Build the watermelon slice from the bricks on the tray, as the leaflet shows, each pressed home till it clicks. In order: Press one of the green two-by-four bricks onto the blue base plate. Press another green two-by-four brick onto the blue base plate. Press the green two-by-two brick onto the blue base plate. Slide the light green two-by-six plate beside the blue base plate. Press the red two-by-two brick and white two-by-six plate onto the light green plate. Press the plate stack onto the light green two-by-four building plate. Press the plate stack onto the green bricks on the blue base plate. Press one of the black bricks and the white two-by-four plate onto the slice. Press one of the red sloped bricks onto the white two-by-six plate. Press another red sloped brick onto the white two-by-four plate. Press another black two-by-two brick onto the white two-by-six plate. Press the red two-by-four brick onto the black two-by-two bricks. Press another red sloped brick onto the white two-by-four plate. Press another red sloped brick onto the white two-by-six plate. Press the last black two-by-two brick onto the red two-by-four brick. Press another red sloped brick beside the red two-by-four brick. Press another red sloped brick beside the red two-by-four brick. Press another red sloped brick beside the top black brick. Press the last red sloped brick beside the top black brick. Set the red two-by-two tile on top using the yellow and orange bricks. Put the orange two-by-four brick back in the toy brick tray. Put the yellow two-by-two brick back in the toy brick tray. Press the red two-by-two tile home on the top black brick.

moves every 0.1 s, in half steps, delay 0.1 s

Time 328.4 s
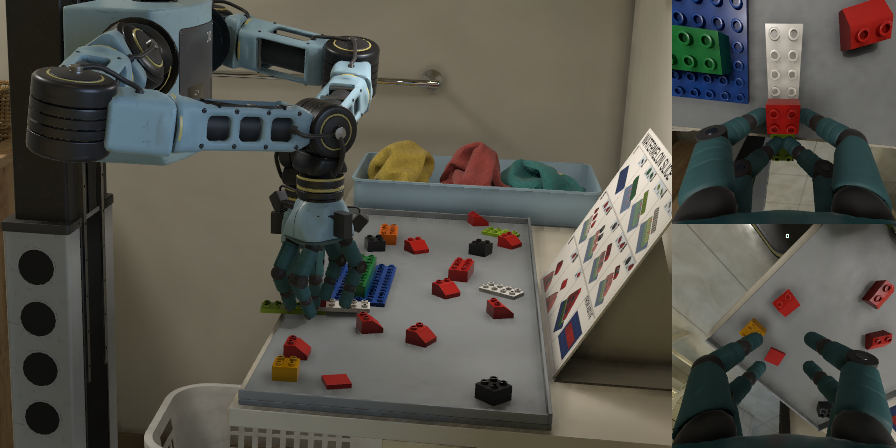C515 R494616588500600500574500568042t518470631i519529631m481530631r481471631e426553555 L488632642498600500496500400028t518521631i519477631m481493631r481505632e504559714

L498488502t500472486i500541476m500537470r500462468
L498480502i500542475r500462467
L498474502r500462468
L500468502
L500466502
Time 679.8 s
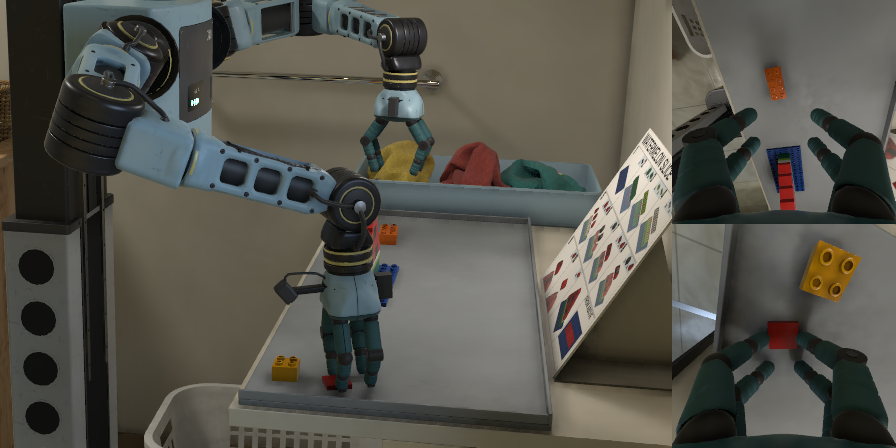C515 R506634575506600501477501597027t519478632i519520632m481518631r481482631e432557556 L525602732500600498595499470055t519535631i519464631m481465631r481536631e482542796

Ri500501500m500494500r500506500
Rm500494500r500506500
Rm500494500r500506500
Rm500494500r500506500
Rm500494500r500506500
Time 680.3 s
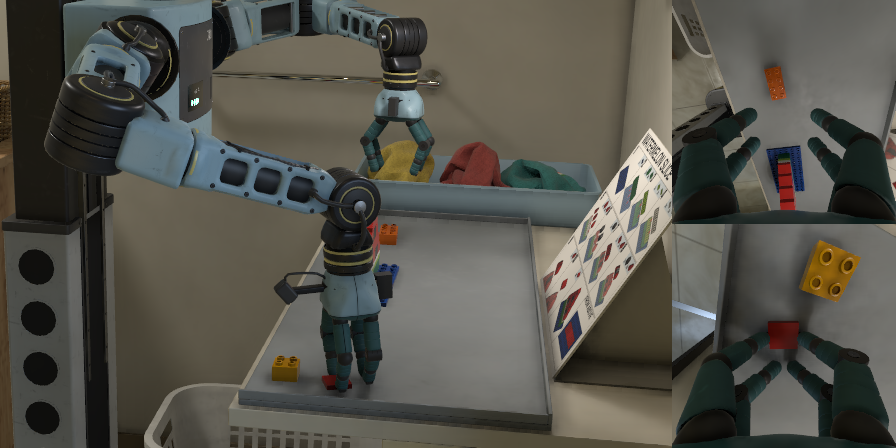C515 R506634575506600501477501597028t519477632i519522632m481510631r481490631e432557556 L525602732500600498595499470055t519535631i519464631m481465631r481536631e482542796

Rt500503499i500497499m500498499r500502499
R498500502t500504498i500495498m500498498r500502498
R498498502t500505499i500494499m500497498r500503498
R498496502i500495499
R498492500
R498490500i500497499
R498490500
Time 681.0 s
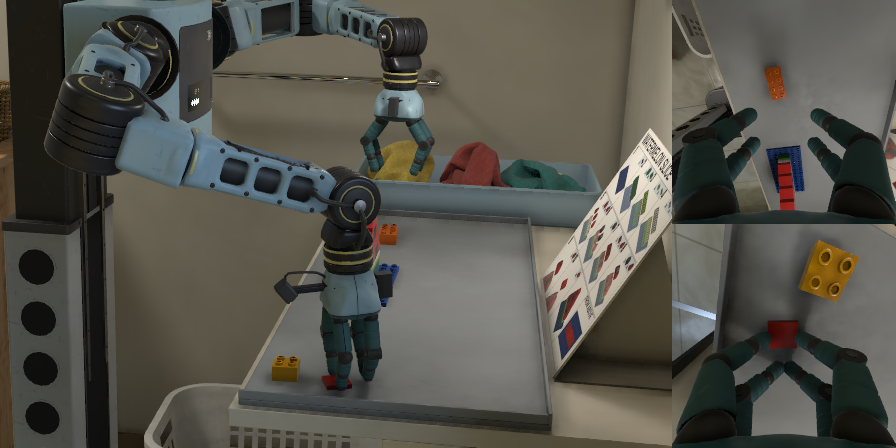C515 R506634575506600501477500597023t519480631i519519631m481507630r481493631e432556556 L525602732500600498595499470055t519535631i519464631m481465631r481536631e482542796

R498490500t500502499i500498499
R498490502i500498500r500503499
R498490502t500504500i500498501m500497500r500503500
hold
Ri500497501m500497500
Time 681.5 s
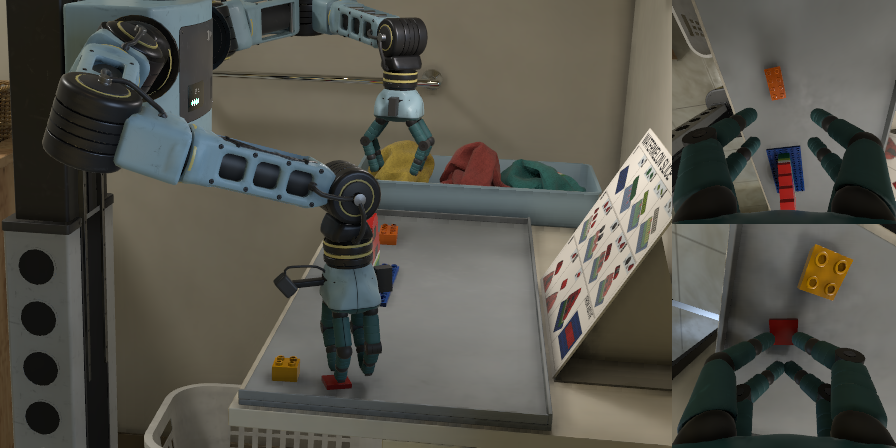C515 R506632575506600501477500597016t519483630i519516630m481507631r481493631e431556556 L525602732500600498595499470055t519535631i519464631m481465631r481536631e482542796

Rt500504501i500496501m500497500
Rt500504500i500495500
Rt500505500i500495500
Rt500496500i500503500m500509499r500491499
Rt500483500i500517500m500521499r500479499
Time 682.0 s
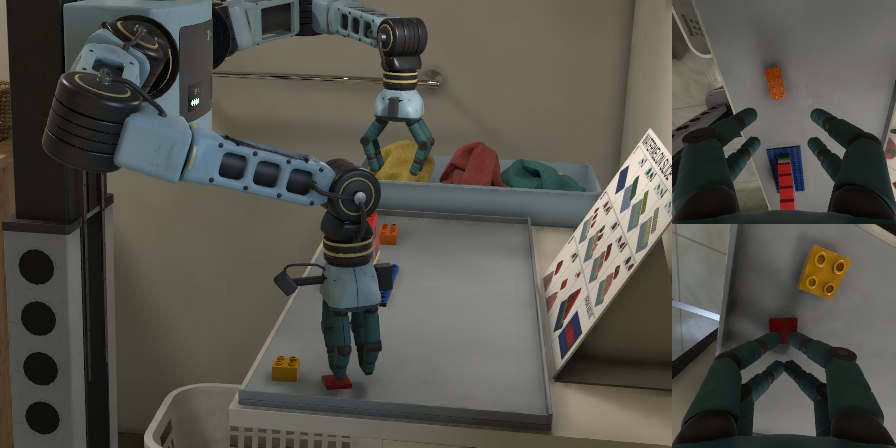C515 R506631575506600501477500597005t519489631i519511631m481507632r481493632e431556556 L525602732500600498595499470055t519535631i519464631m481465631r481536631e482542796

Ri500517500
Rr500485500
hold
hold
hold
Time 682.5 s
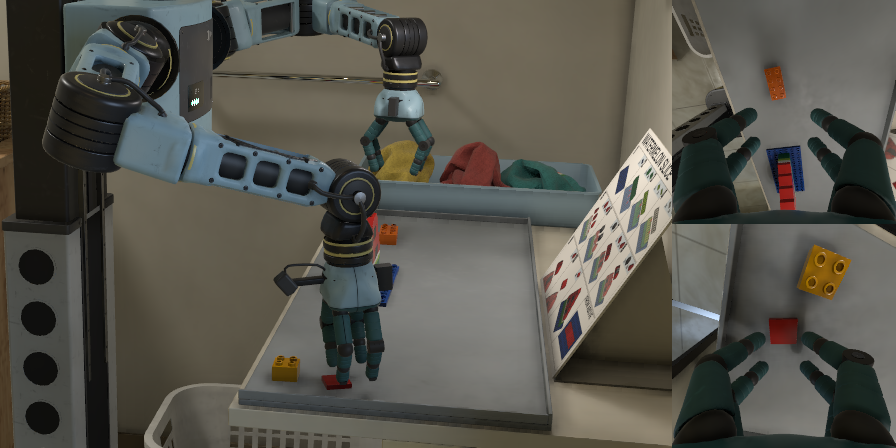C515 R506631575506600501477500597038t519473631i519527631m481527631r481473631e431556556 L525602732500600498595499470055t519535631i519464631m481465631r481536631e482542796

hold
R498500500
R498502500
R498506500
R498508502
R498510502
R498510500
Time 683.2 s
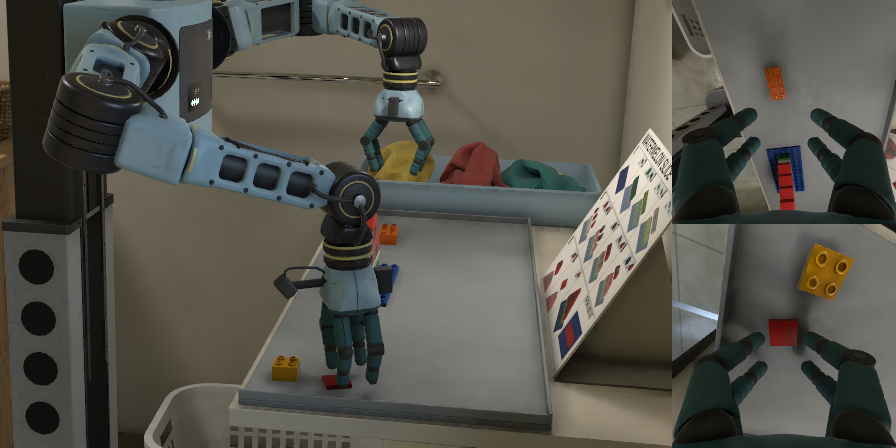C515 R506633575506600501477500597039t519473631i519527631m481528631r481473631e432556556 L525602732500600498595499470055t519535631i519464631m481465631r481536631e482542796

R498508500
hold
R498502500
hold
hold
hold
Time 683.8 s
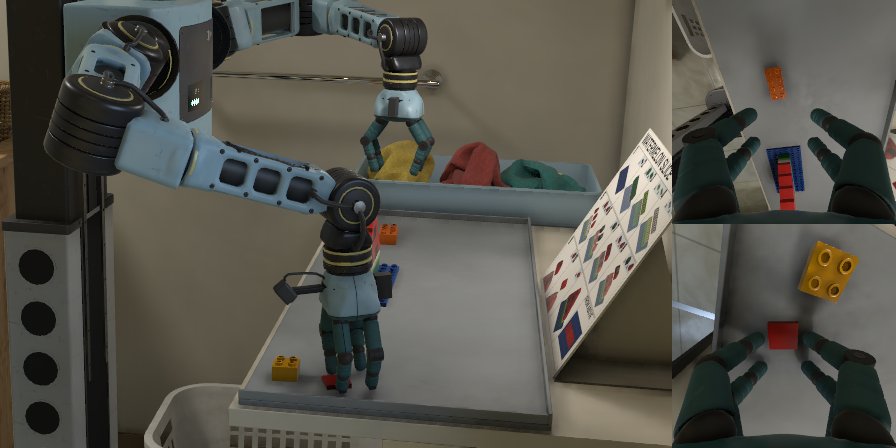C515 R506634575506600501477500597039t519473631i519527631m481528631r481473631e432557556 L525602732500600498595499470055t519535631i519464631m481465631r481536631e482542796

Rt500505500i500495500m500495500r500505500
hold
Rt500501500i500498500m500498500r500502500
Rt500504499i500492498m500493498r500507498
Rt500505499i500492498m500493498r500507498
Rt500505499
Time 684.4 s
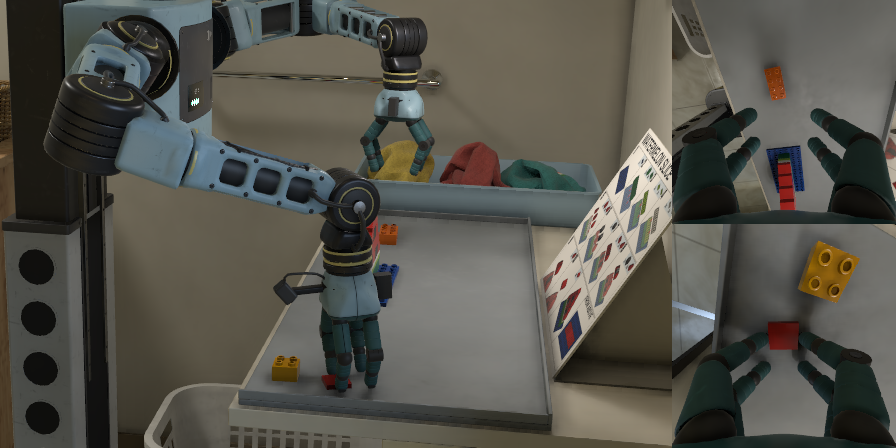C515 R506634575506600501477500597029t519477631i519522631m481522631r481478631e432557556 L525602732500600498595499470055t519535631i519464631m481465631r481536631e482542796

Rt500501500i500499500m500500501r500500501
Rt500501499i500497499m500499500r500501500
Ri500498500m500501501r500499501
Rt500502500m500499500r500501500
Rt500501500i500499500m500501500r500499500
R498498500i500498500m500500501r500500501
R498496500t500501500m500501500r500499500
Ri500499500
R500496500t500500501m500501500r500499500
hold
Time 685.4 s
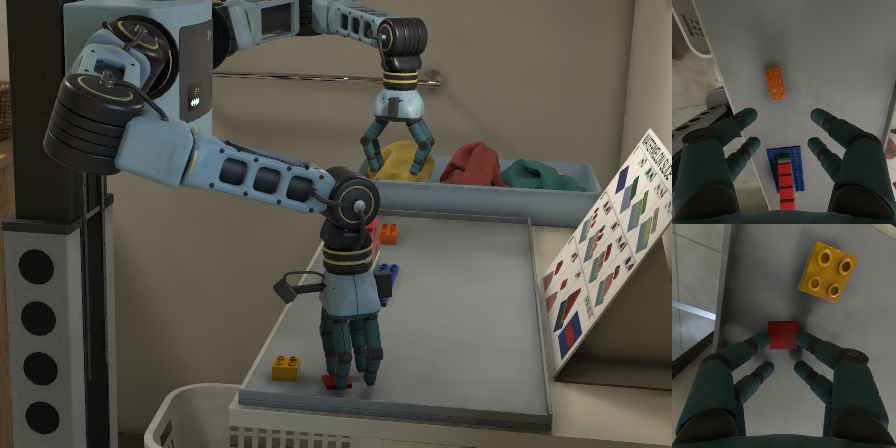C515 R506634575506600501477500597025t519479630i519520631m481519630r481481630e432556556 L525602732500600498595499470055t519535631i519464631m481465631r481536631e482542796

hold
Ri500501500m500501500r500498500
hold
R498498502m500501500
R498494502
Rt500499500i500502501m500502501r500499501
hold
Ri500501500
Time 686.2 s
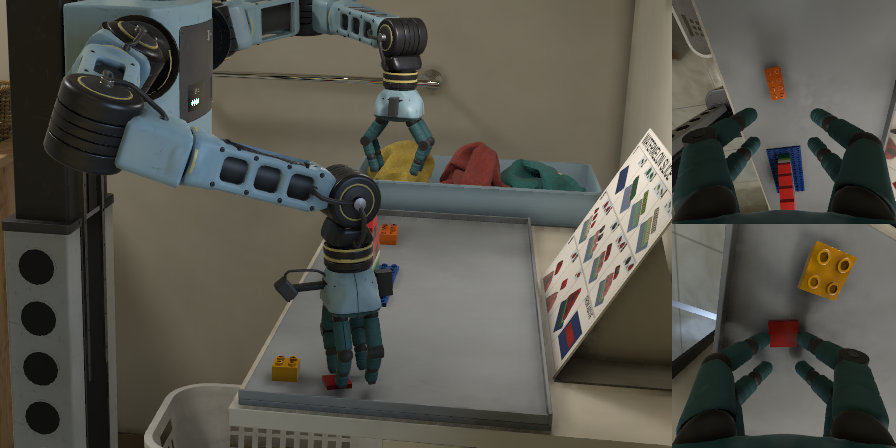C515 R506633575506600501477500597026t519479631i519521631m481521631r481479631e432556556 L525602732500600498595499470055t519535631i519464631m481465631r481536631e482542796

R498498500m500501500
hold
hold
Rt500495500i500505500m500505500r500495500
hold
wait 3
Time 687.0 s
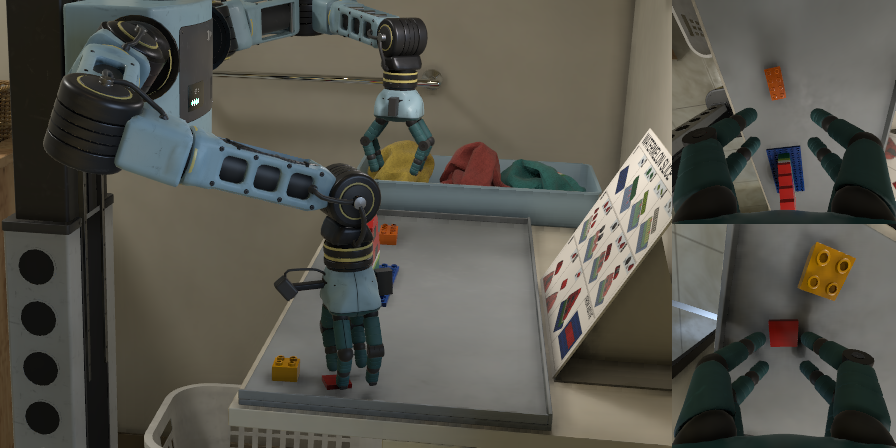C515 R506633575506600501477500597037t519473631i519526631m481527631r481473632e432556556 L525602732500600498595499470055t519535631i519464631m481465631r481536631e482542796

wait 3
R498500500
R498502500
R498504500
hold
R498502502
hold
hold
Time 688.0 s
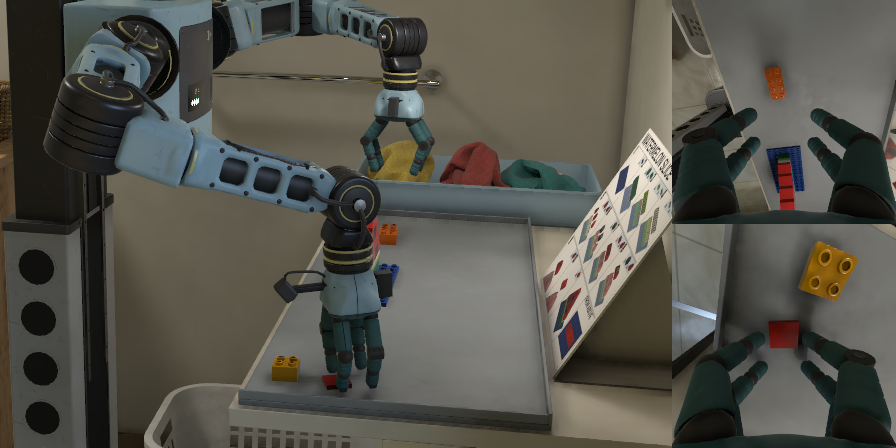C515 R506634575506600501477500597038t519473631i519527631m481527631r481473632e432556556 L525602732500600498595499470055t519535631i519464631m481465631r481536631e482542796

hold
Rt500506500i500495500m500495500r500506500
hold
Rt500506500i500495500m500495500r500506500
Rt500506500i500495500m500495500r500506500
Rt500506500i500495500m500495500r500506500
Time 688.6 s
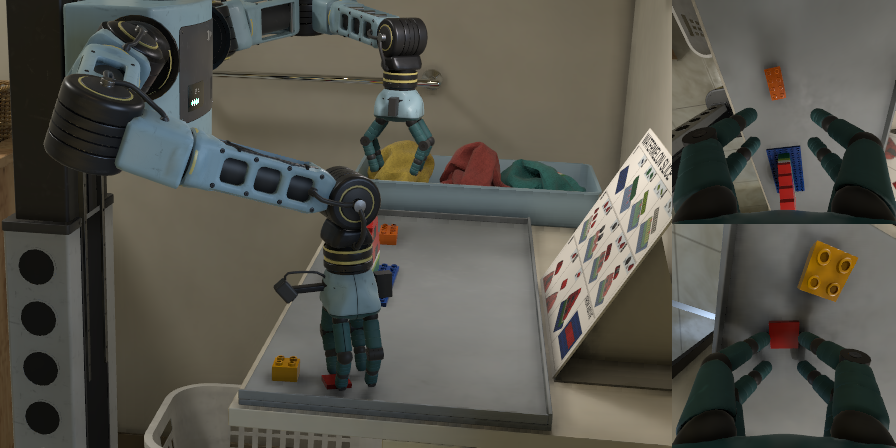C515 R506634575506600501477500597027t519479631i519522631m481523631r481478631e432556556 L525602732500600498595499470055t519535631i519464631m481465631r481536631e482542796

Rt500501500i500495500m500495500r500506500
Ri500501500m500495500r500506500
R498500500i500501500m500495500r500506500
Rm500495500r500506500
Rm500495500r500506500
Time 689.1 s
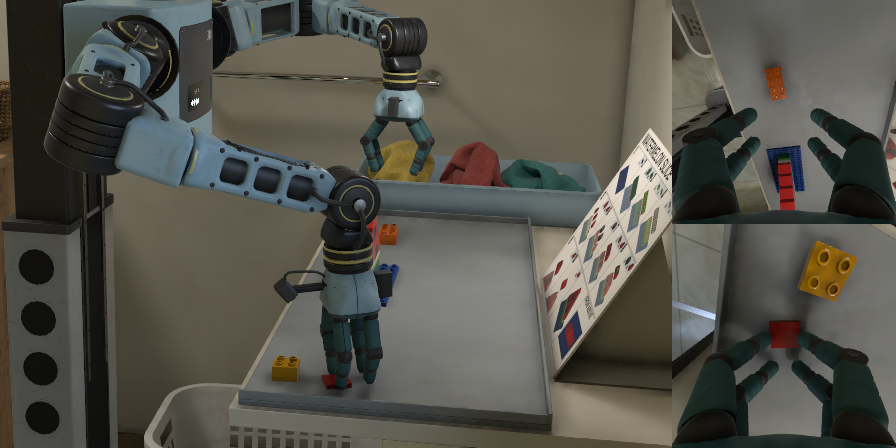C515 R506634575506600501477500597026t519480632i519522632m481516631r481487632e432556556 L525602732500600498595499470055t519535631i519464631m481465631r481536631e482542796

Rm500495500r500506500
Rm500495500r500506500
Rm500495500r500505500
R498496500m500495500
R498488500m500495500
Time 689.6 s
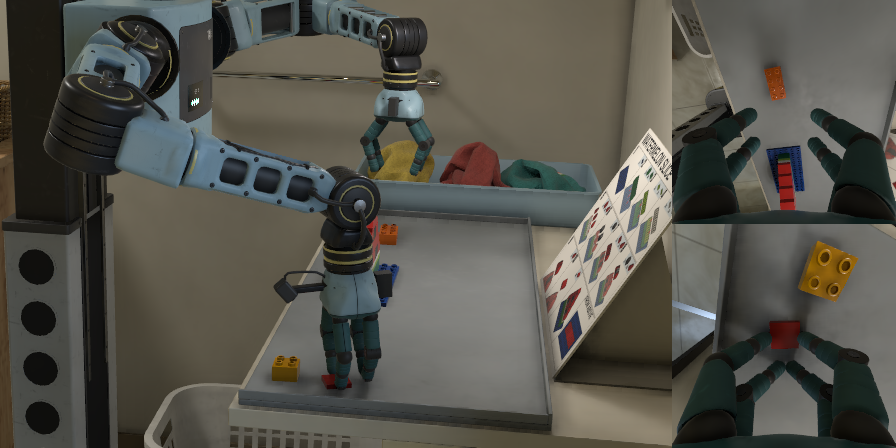C515 R506634575506600501477500597026t519480632i519522632m481509631r481494632e432556556 L525602732500600498595499470055t519535631i519464631m481465631r481536631e482542796

R498480500t500503499i500495499m500497498r500504498
R498476502t500504499m500497498r500505498
R498480502i500495499m500497498
Rt500504500i500495500m500496500r500501499
Rt500504500i500496500
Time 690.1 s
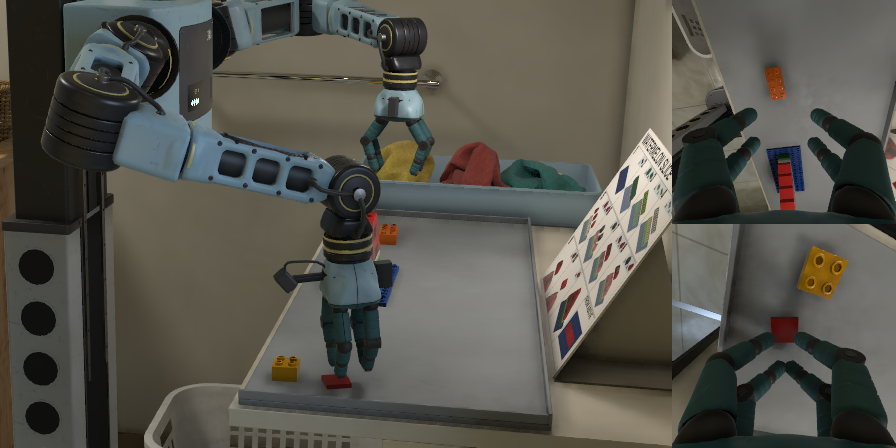C515 R506630575506600501477500597018t519484631i519518631m481508631r481495632e431556556 L525602732500600498595499470055t519535631i519464631m481465631r481536631e482542796

Ri500496501
Rt500504500i500496500
Rt500504500i500495500
Rt500496500i500503500m500510499r500490499
Rt500482500i500516500m500522499r500478499
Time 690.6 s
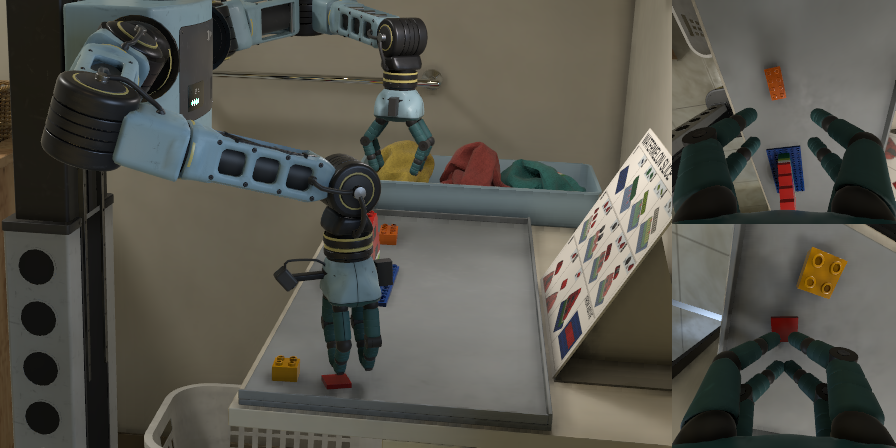C515 R506630575506600501477500597006t519489631i519512631m481507632r481493632e431555556 L525602732500600498595499470055t519535631i519464631m481465631r481536631e482542796

Rt500481500i500518500m500523499r500478499
R498498500
Rr500492500
hold
Rm500501500
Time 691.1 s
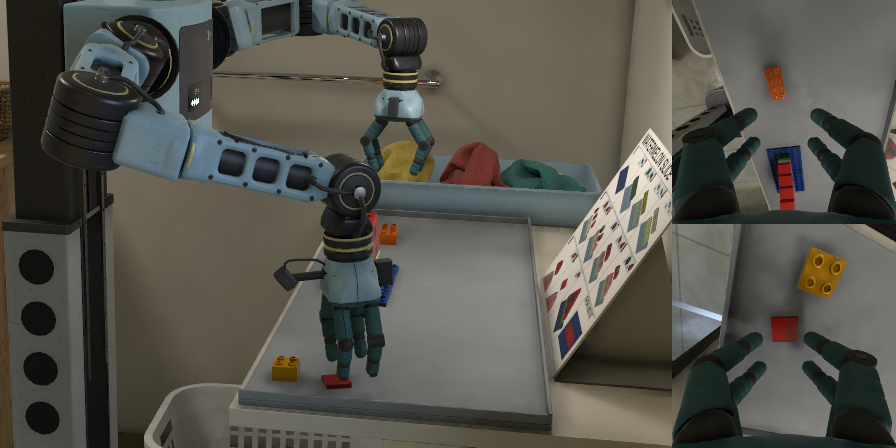C515 R506630575506600501477500597043t519470631i519529631m481530631r481471631e431555556 L525602732500600498595499470055t519535631i519464631m481465631r481536631e482542796

Ri500501500
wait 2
Rt500498501i500502501m500502501r500498501
Rt500489502i500511502m500511502r500489502
Rt500479502i500523502m500523502r500476502
Rt500471501i500531500m500531500r500469500
Rt500474498i500528498m500528498r500472498
hold
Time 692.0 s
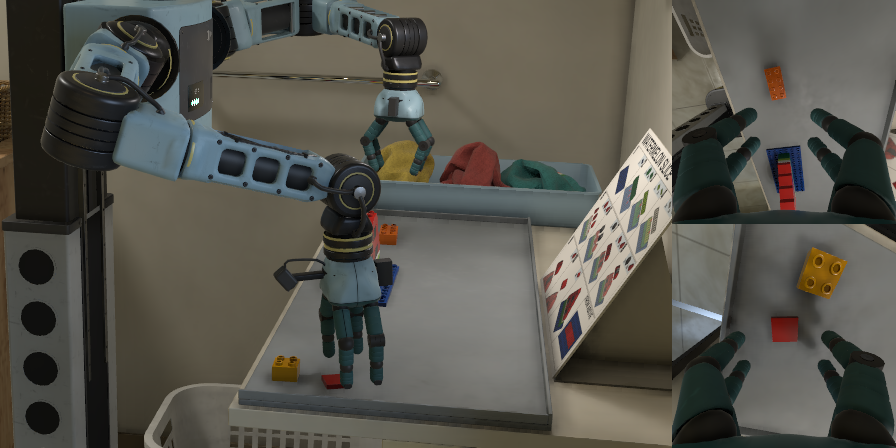C515 R506630575506600501477500597091t519446633i519553634m481553634r481447634e431555556 L525602732500600498595499470055t519535631i519464631m481465631r481536631e482542796

Rt500492498
hold
hold
Rt500512500i500488500m500488500r500511500
Ri500488500m500488500
Rt500511500i500489500m500489500r500511500
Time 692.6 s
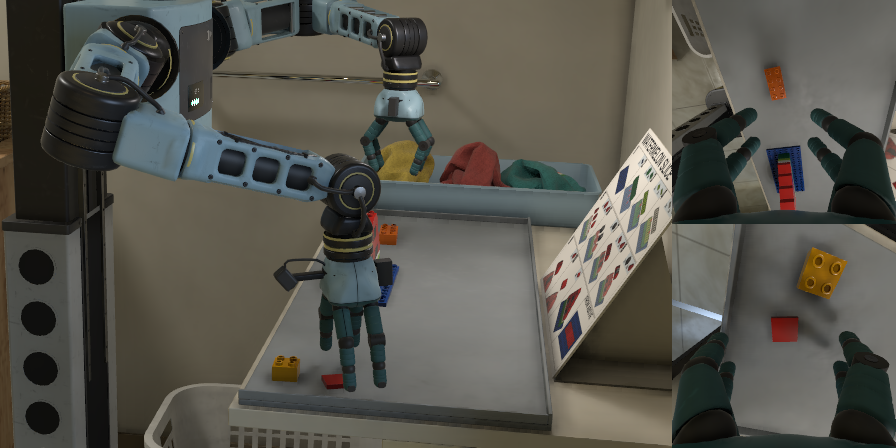C515 R506630575506600501477500597112t519436631i519564631m481564631r481436632e431555556 L525602732500600498595499470055t519535631i519464631m481465631r481536631e482542796

Rt500511499i500490499m500490499r500510499
Rt500511498i500490499m500489499r500510499
Rt500512494i500489496m500489497r500510498
Rt500515486i500488489m500488489r500511491
Rt500516483i500484484m500484484r500514485
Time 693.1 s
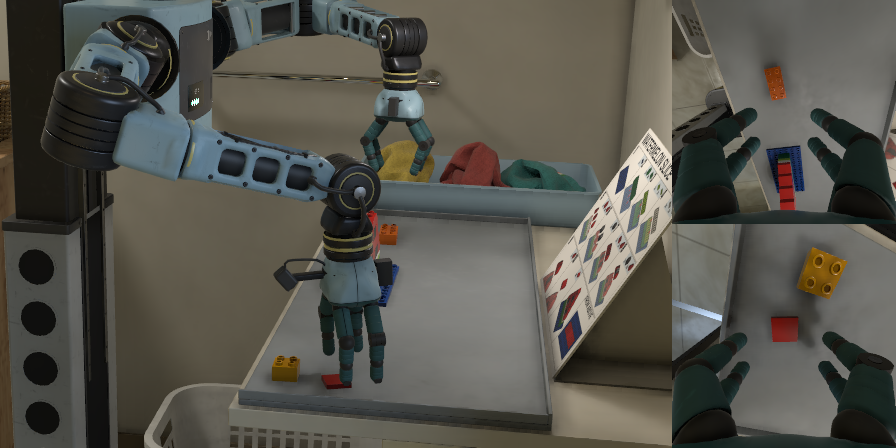C515 R506630575506600501477500597074t519456629i519546631m481546631r481453631e431555556 L525602732500600498595499470055t519535631i519464631m481465631r481536631e482542796

Rt500513486i500485484m500485484r500516483
Rt500505494i500489488m500489488r500513486
Rt500502497i500495494m500495494r500505494
Ri500498497m500497497r500503496
Rt500504498i500496499m500496499r500504499
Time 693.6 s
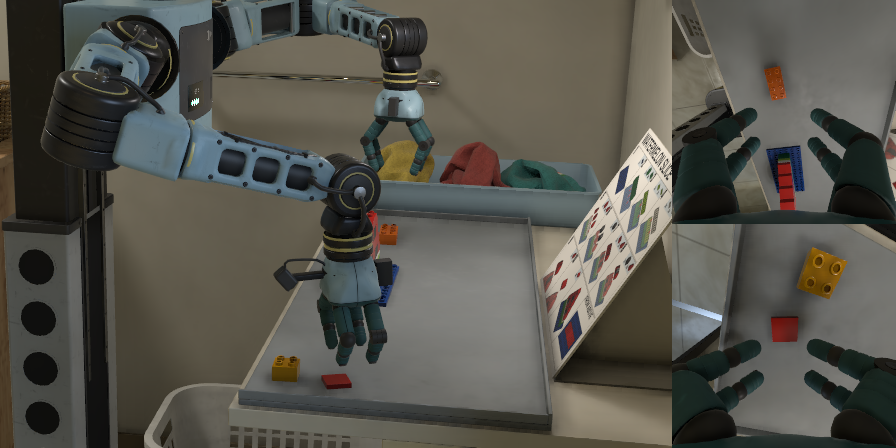C515 R506630575506600501477500597040t519472613i519528613m481528613r481472613e431555556 L525602732500600498595499470055t519535631i519464631m481465631r481536631e482542796

Rt500501499i500499499m500499499r500501498
Rt500504499i500494498m500494498r500506498
Rt500499500i500501499m500501499r500499499
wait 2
R498504502t500497502i500503502m500504502r500497502
R498510502
R498518502i500502502
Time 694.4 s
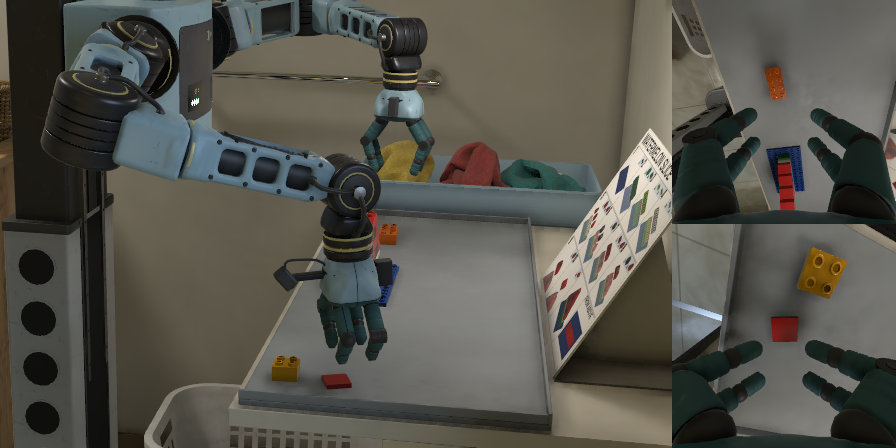C515 R506630575506600501477500597037t519473611i519527611m481527611r481473611e431555556 L525602732500600498595499470055t519535631i519464631m481465631r481536631e482542796

R496526503500498502500
R498530502
R498532500
R498526500498500500500
R498520500
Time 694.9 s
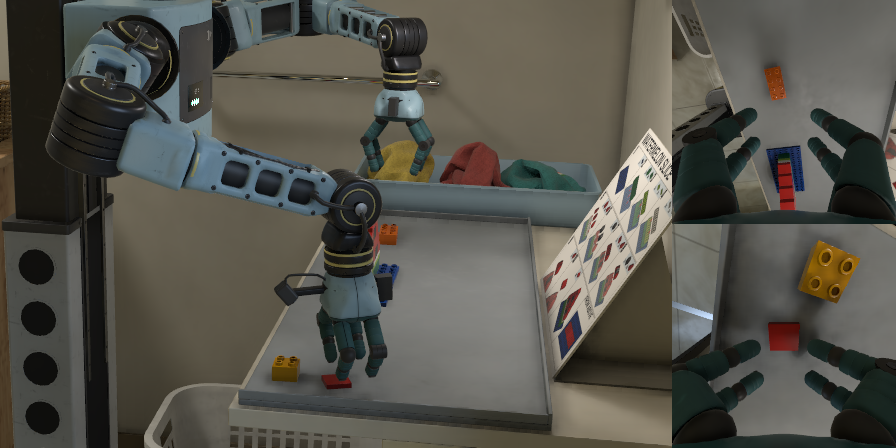C515 R506635575505600501476500597041t519472613i519529613m481529613r481471613e433557556 L525602732500600498595499470055t519535631i519464631m481465631r481536631e482542796

R498512502
hold
hold
R498498500
hold
hold
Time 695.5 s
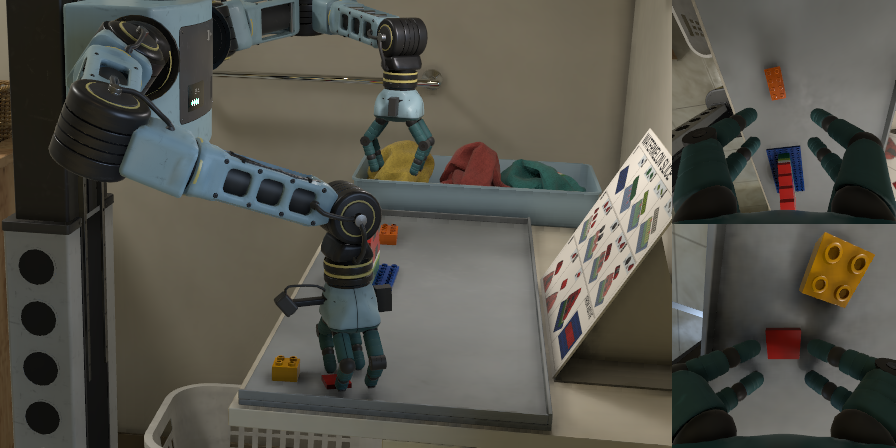C515 R506638575505600501476501597041t519472613i519529613m481529613r481471613e433558556 L525602732500600498595499470055t519535631i519464631m481465631r481536631e482542796

R498502500
R498504500
hold
R500504502
hold
hold
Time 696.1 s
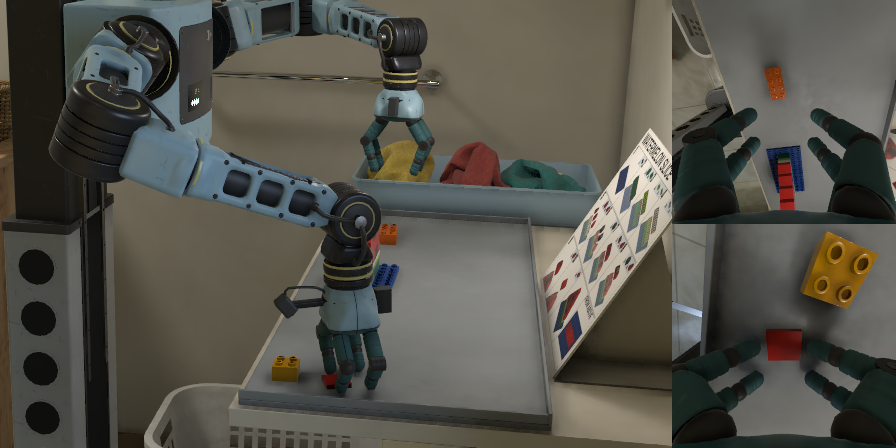C515 R506639575505600501476501597041t519471613i519529613m481529613r481471613e433558556 L525602732500600498595499470055t519535631i519464631m481465631r481536631e482542796

hold
R498502500t500503497i500497497m500497497r500503497
R498504500
R498504500
R498502500t500503498i500497498m500497498r500503498
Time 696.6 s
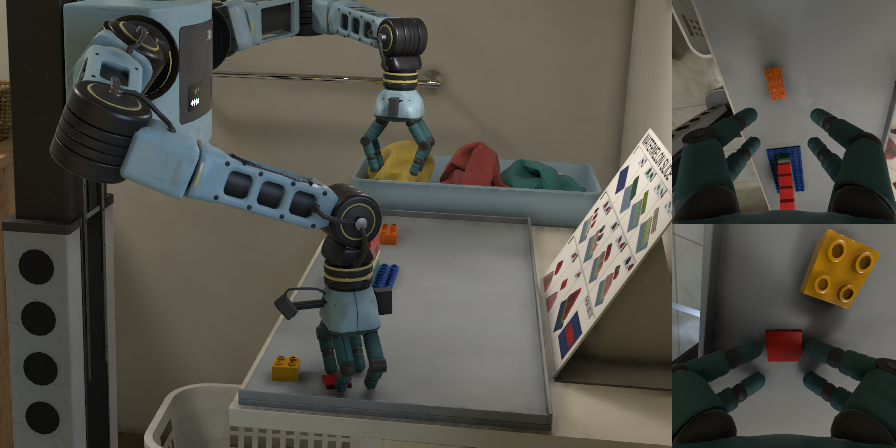C515 R506639575505600500476501597036t519474610i519526610m481526611r481474611e434559556 L525602732500600498595499470055t519535631i519464631m481465631r481536631e482542796

R498502500t500504499i500496499m500496499r500504499
Rt500504499i500496499
R498502502t500505500i500495500m500496500r500504500
Rt500505500i500495500m500494500r500505500
Rt500499500i500499500r500505499
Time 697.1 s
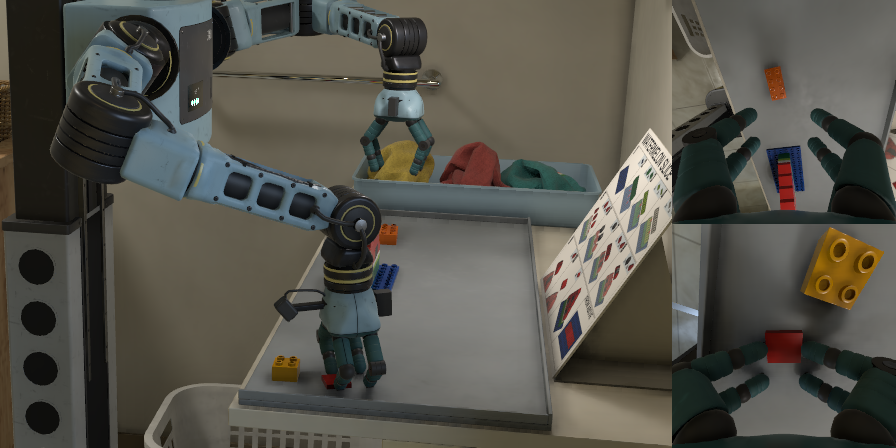C515 R506640575505600500476501597027t519479609i519522609m481522610r481478610e434559556 L525602732500600498595499470055t519535631i519464631m481465631r481536631e482542796

Rt500499500i500501500m500494500r500505500
Rm500494500r500505500
Rm500494500r500505500
Rm500494500r500505500
Rm500494500r500505500
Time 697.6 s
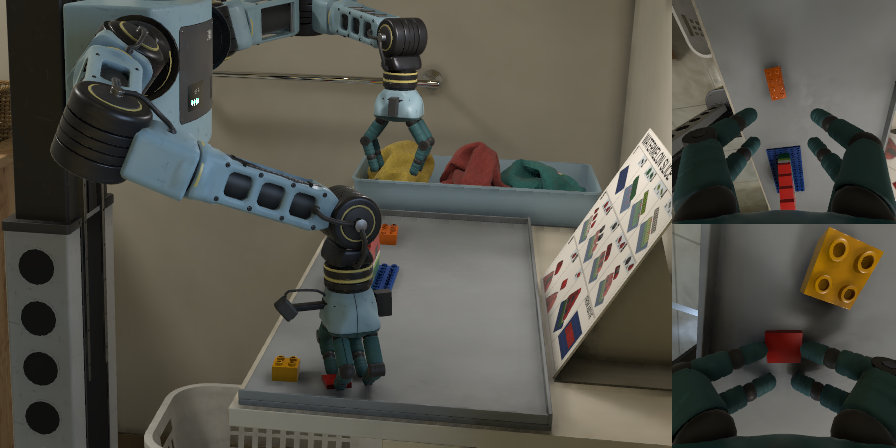C515 R506640575505600500476501597028t519478609i519522609m481514610r481485609e434559556 L525602732500600498595499470055t519535631i519464631m481465631r481536631e482542796

Rm500495500r500505500
Rm500495500r500505500
R498502500m500495500r500505500
R498504500r500505500
Ri500499500m500499499r500501499
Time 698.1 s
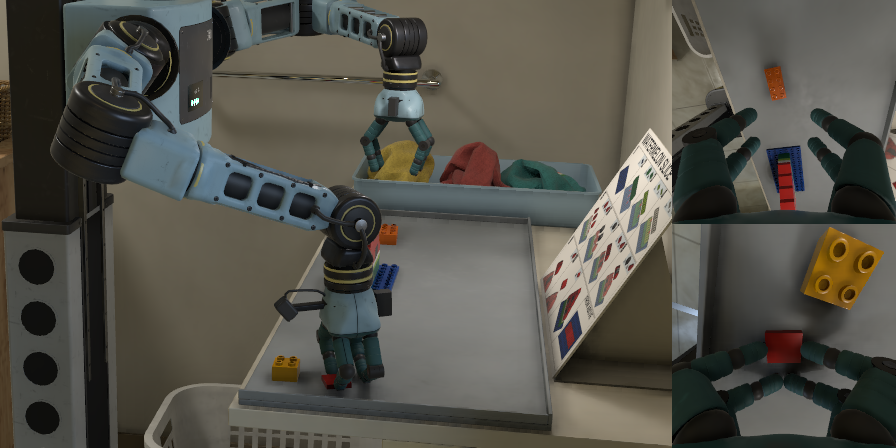C515 R506640575505600500476501597028t519478609i519522609m481507610r481492609e434559556 L525602732500600498595499470055t519535631i519464631m481465631r481536631e482542796

R498506502t500502499i500496499m500498497r500502498
R498508502t500503499i500495498m500497496r500503497
Rm500496497
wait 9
R498498500
R498490500
R498482500
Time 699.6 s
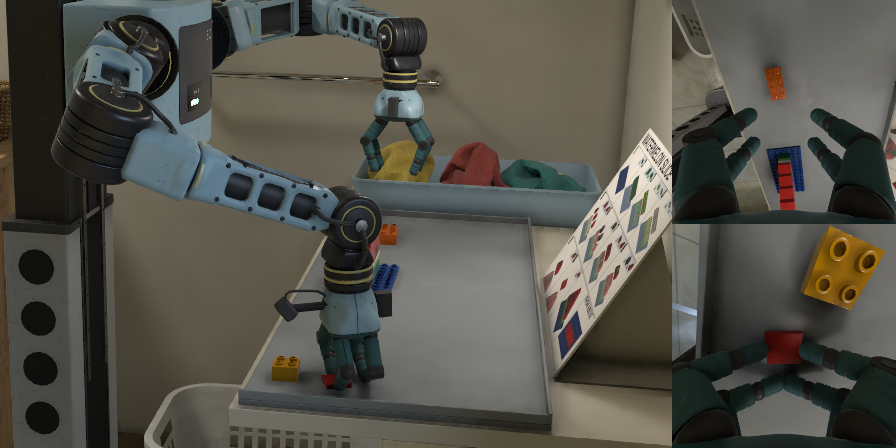C515 R506640575505600500476501597025t519479608i519520608m481505608r481493608e434559556 L525602732500600498595499470055t519535631i519464631m481465631r481536631e482542796

R498478500
Rt500502500i500497500m500496498r500504498
Rt500502499i500497499m500495497r500505497
Rt500503501i500498502m500499501r500503501
Rt500504501i500497502
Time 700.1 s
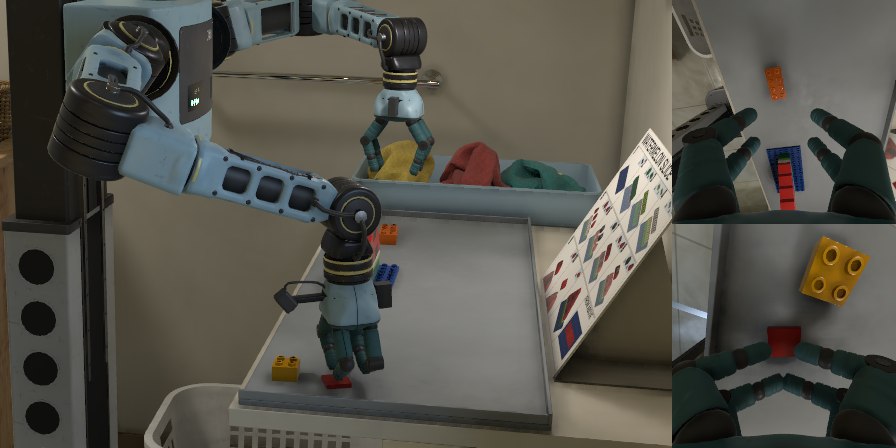C515 R506637575505600500476501597017t519482608i519516607m481505608r481493608e433558556 L525602732500600498595499470055t519535631i519464631m481465631r481536631e482542796

Ri500497502
R498498502t500504501i500496501
Rt500505501i500496501
Rt500503500i500498500m500500498r500500498
R498490500t500488499i500512500m500518498r500482498
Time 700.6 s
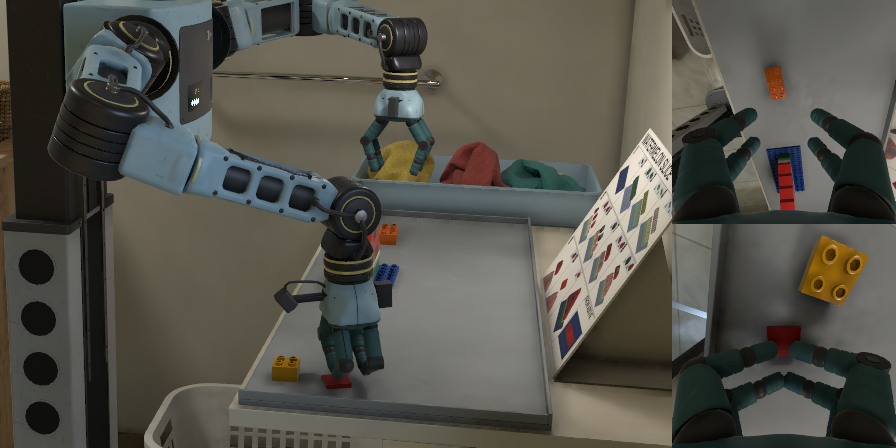C515 R506637575505600500476501597007t519488609i519512609m481506611r481493611e433558556 L525602732500600498595499470055t519535631i519464631m481465631r481536631e482542796

R494480501t500482503i500517503m500522502r500478502
R484468502500504500500i500516504m500520503r500480503
R469462506500508502500
R452462506501516504500
R443466510501522506500
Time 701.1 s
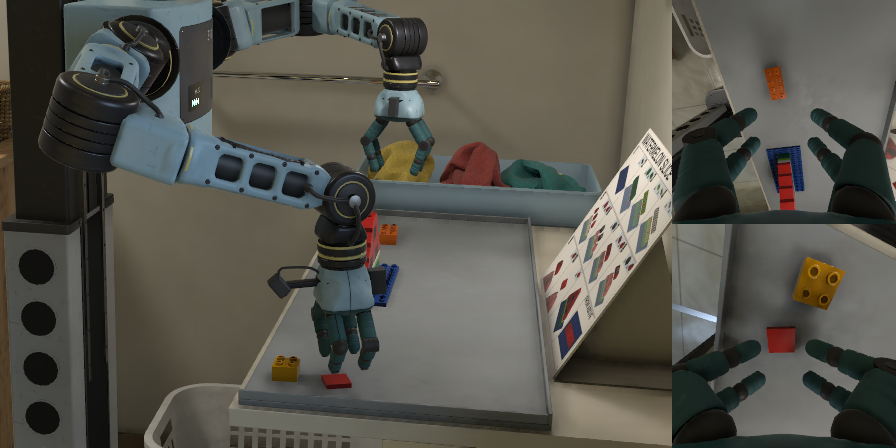C515 R503632576505600500479501598040t519472612i519528613m481527612r481473613e430556556 L525602732500600498595499470055t519535631i519464631m481465631r481536631e482542796

R435472511501526508500
R431476511499528508500
R429478509499530508500e450474503
R427480510499530508500
R435486509501526508500
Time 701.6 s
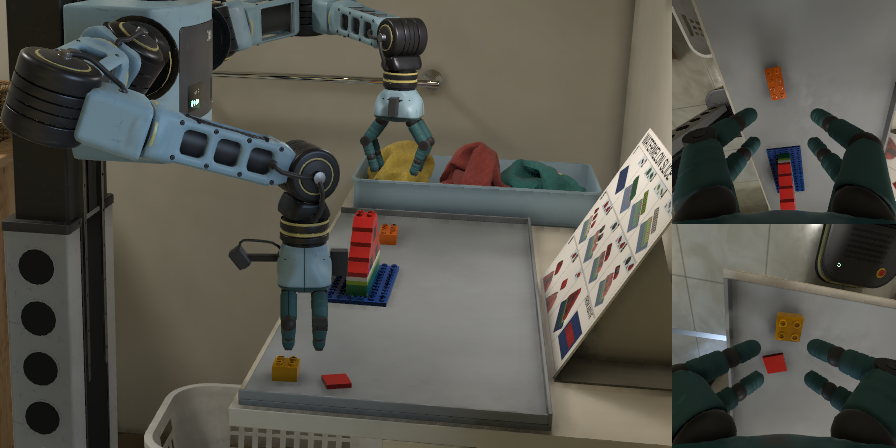C515 R489626577500600499498501600041t519472612i519529613m481528613r481471613e421549555 L525602732500600498595500470055t519535631i519464631m481465631r481536631e482542796

R445490509501520506500e462484505
R463496507501514504500
hold
R490500501
hold
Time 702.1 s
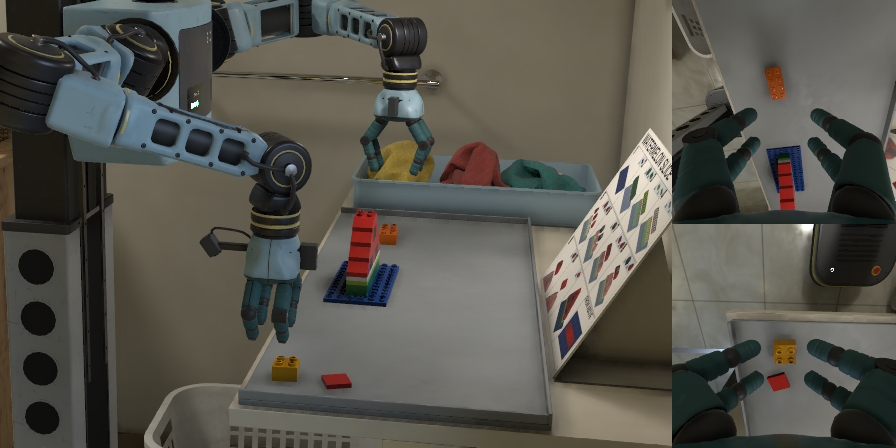C515 R481625579497600499510501599041t519472612i519529613m481528613r481471613e413546556 L525602732500600498595499470055t519535631i519464631m481465631r481536631e482542796

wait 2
Rt500497503i500502503m500503503r500498503
Rt500488511i500511511m500512511r500489511
Rt500475517i500525517m500525517r500475517
Rt500469515i500533515m500532515r500467515
Rt500474508i500524510m500523510r500476510
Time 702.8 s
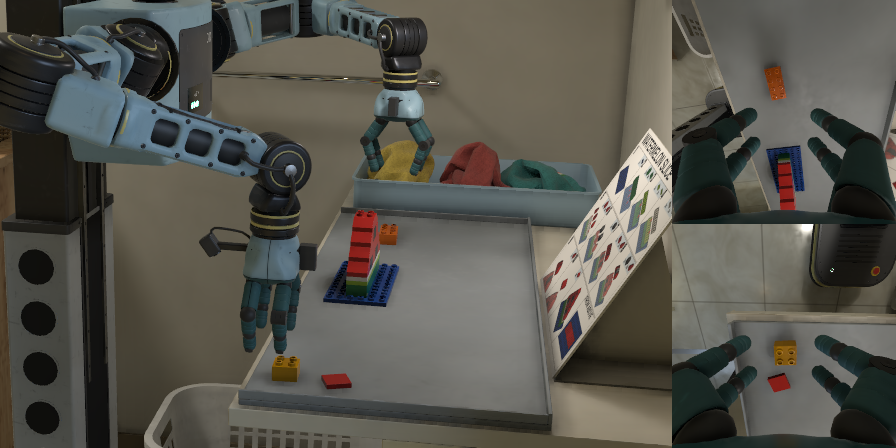C515 R480625579497600500510501599072t519455626i519543626m481543625r481457626e413546556 L525602732500600498595499470055t519535631i519464631m481465631r481536631e482542796

Ri500515503m500514503r500485503
Ri500508500m500508500r500492500
Rm500505500r500495500
Rt500501500i500501500m500502500r500499500
Rt500513500i500488500m500487500r500512500
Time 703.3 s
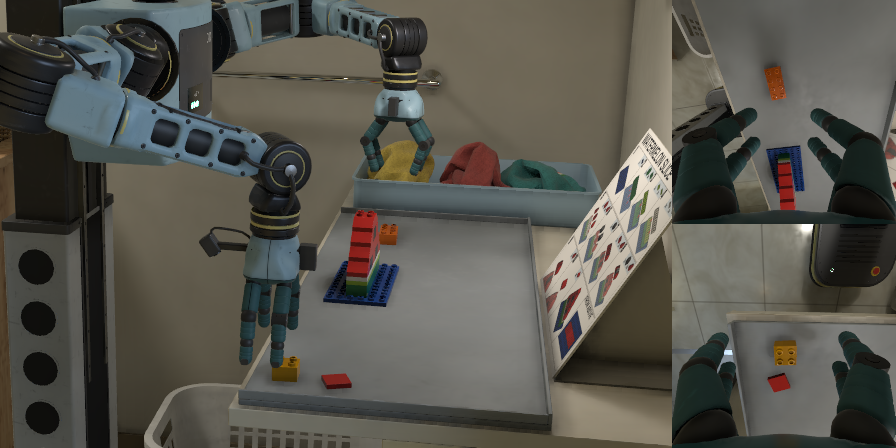C515 R480625579497600500510501599112t519434631i519566631m481565631r481434631e413546556 L525602732500600498595499470055t519535631i519464631m481465631r481536631e482542796

Rm500488500r500512500
Rt500512500i500489500m500489500r500511500
Rt500511500i500490500m500489500r500510500
Rt500512500i500489500m500489500r500511500
Rt500512500i500489500m500489500r500511500
